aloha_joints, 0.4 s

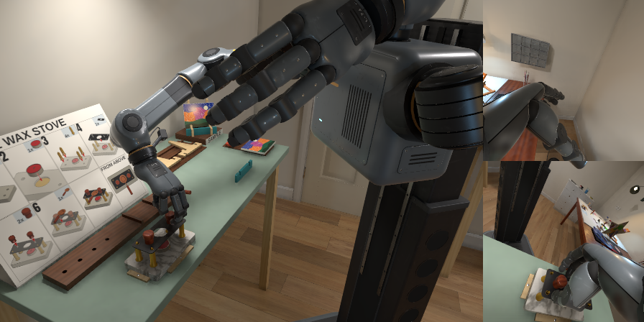R joints 63 56 -79 82 -57 71 80, 482 -105 91, 0 1 -100, -57 82 0, 38, tips 17 19 123, 26 73 124, 6 74 124, -13 41 60. L joints 75 142 -36 143 -86 58 -58, 427 263 485, 71 -34 -61, -47 -88 -5, 96, tips 17 13 122, 29 -106 123, 6 -107 125, -18 -107 121. Torso joints 673. Base. Camera 506 568 563, -25 -86 -45, -96 27 3
[1.311, 2.485, -0.635, 2.493, -1.505, 1.006, -1.005, 1.00, 0.017, 0.013, 0.122, 0.029, -0.106, 0.123, 0.006, -0.107, 0.125, -0.018, -0.107, 0.121, 1.093, 0.981, -1.378, 1.425, -0.992, 1.237, 1.397, 0.40, 0.017, 0.019, 0.123, 0.026, 0.073, 0.124, 0.006, 0.074, 0.124, -0.013, 0.041, 0.060, 0.673, 0.000, 0.000, 0.000]

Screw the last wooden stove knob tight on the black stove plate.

[1.312, 2.486, -0.636, 2.493, -1.505, 1.005, -1.006, 1.00, 0.017, 0.013, 0.122, 0.029, -0.106, 0.124, 0.006, -0.107, 0.125, -0.018, -0.107, 0.121, 1.258, 0.713, -1.482, 1.161, -1.144, 1.701, 0.731, 0.39, 0.017, 0.020, 0.124, 0.026, 0.074, 0.125, 0.006, 0.074, 0.124, -0.013, 0.041, 0.067, 0.673, 0.000, 0.000, 0.000]
